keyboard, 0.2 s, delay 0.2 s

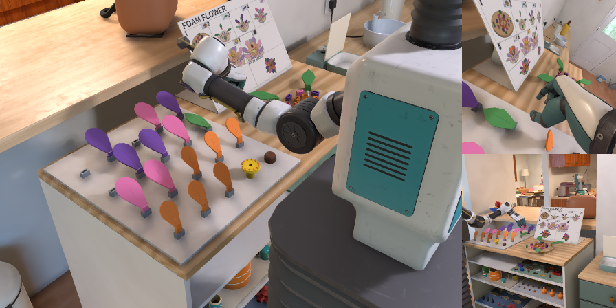R -37 651 1170, -15 97 17, 60 -5 80, 16, tips 15 26 124, 15 69 126, 7 43 74, -10 40 66, -21 39 59. Base. Camera 774, -1 59 81, 100 2 0

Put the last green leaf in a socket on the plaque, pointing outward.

> a7 f21 s3 j1 x1
